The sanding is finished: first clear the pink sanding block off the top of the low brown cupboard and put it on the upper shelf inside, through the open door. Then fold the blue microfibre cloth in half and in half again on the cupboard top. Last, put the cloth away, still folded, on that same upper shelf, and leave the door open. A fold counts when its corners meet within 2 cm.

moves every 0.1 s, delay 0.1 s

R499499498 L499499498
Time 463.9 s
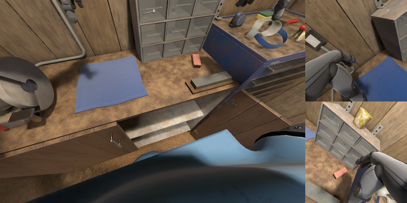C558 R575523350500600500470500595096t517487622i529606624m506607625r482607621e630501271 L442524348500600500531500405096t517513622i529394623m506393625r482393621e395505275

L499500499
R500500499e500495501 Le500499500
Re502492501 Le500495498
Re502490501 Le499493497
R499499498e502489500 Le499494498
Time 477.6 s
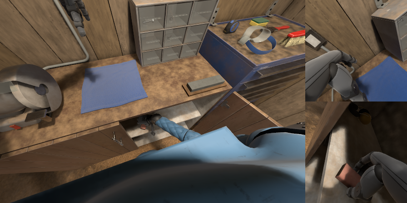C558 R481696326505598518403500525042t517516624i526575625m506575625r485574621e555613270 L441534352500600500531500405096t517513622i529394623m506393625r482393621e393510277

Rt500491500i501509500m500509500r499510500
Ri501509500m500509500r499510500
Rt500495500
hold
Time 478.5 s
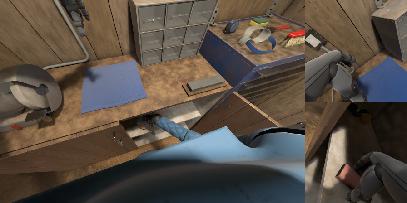C558 R481694325505598518403501525060t517508624i527584625m506585625r484585621e556613269 L441534352500600500531500405096t517513622i529394623m506393625r482393621e393510277

R505470493499500500500t500512500i499488500m500488500r501488500
R513469484497498498500t500511500m500489500r501489500e529499498
R524475471495497496500t500506499i500497499m500498499r501494500e540497499
R531481463494496495500t500498500i500499500m500499500r500499500
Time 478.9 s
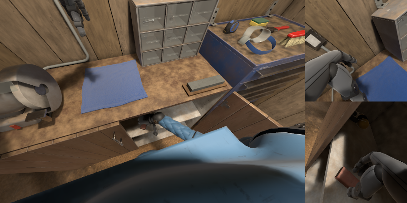C558 R487682318508599515403504523037t517520624i526573625m506574625r485574621e569613266 L441534352500600500531500405096t517513622i529394623m506393625r482393621e393510277

R533484461493495495500t500501500i500499500m500499500r500499500
R533484461493495495500t500511498i499492499m500495499
R533483461493495495500t500501500i500499500m500499500
R530478463493494495500t499500500
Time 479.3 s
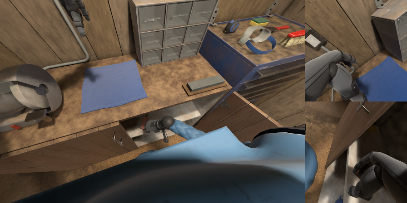C558 R502675301514599506402513514029t517525623i526569624m506572624r485573621e585610259 L441534352500600500531500405096t517513622i529394623m506393625r482393621e393510277

R526470467494493494500t500496501m500501501
R519461474495492494500
R512453481496491494500 Lt500499500i500501500m500501500r500501500
R504449490498491495500 Lt500494502i499506501m500507500r501507500
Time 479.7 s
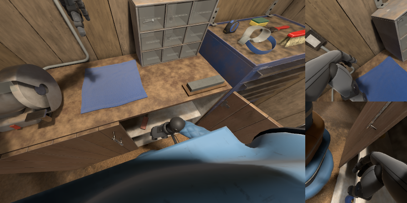C558 R511658289522598502402522502035t517521624i526573625m506573625r485573621e594606260 L441534352500600500531500405096t517512622i529394624m506393625r482393621e393510277

R498447496499490495500e488502522 Lt500489502i499511501m500512500r501512500
R495446500500490495500e479505526 Lt500486501i499514501m500512500r501512500
R494445501500490496500 Lt500487500i499513500m500512500r501512500
R494446501500490496500e471501538 Lt500491499i499512500m500512500r501512500
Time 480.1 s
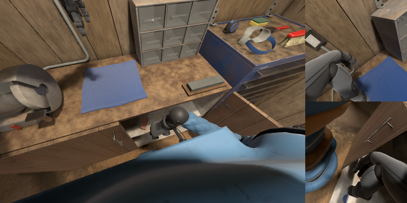C558 R510635289527596505405527487035t517521624i526573625m506573625r485573621e587607271 L441534352500600500531500405073t517498624i528410625m506407625r483407621e393510277

R494446500500491495500e471493551 Lt500490500i499511500m500512500r501512500
R493445500500491495500e471483562 Lt500487500i499512500m500512500r501512500
R494445501500491496500e470474565 Lt500487500i499511500m500512500r501512500
R492449505501496498500e471469559 Lt500490500i500505500m500505500r500505500
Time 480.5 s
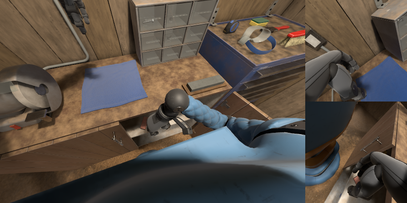C558 R508611290532594511409533475035t517521624i526573625m506573625r485573621e575601295 L441534352500600500531500405045t517485624i526424625m506422625r485422621e393510277

R489453511501505499500e475466551 Lt500498500i500504500m500505500r500505500
R488463515501512501500e486466540 Lt500498500m500503500
R488476515502516503500e499470529 Li500503500m500502500
R490486515502517504500e506474521 L500502496t500501500i500501500
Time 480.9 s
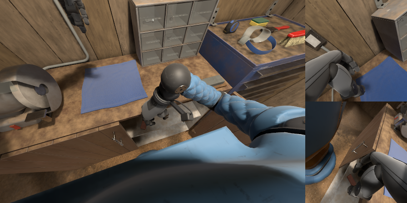C558 R503595295532594508406533490035t517521624i526573625m506573625r485573621e569587313 L441534352500600500531500405037t517480624i526428625m506427625r485427621e393510277

R491491515502518505500e510477517 L498506493t500499500i500499500
R491493515502518505500e511478515 L495513489i500499500m500501500
R492495514502517505500e510478512 L493520483501500500500
R492496513502517505500e510479511 L491526478
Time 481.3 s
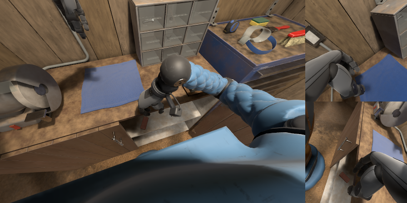C558 R499592302527596503405526517035t517521624i526573625m506573625r485573621e573576320 L439540347500600501531501405036t517480624i526427625m506427625r485427621e388513274

R492497513502518505500e507483508 L490530476
R492498514502518505500e502493503 L489532476
R493498513502518504500e499497502 L490531475500501500500
R493498512502518504500e500492505 L490531475
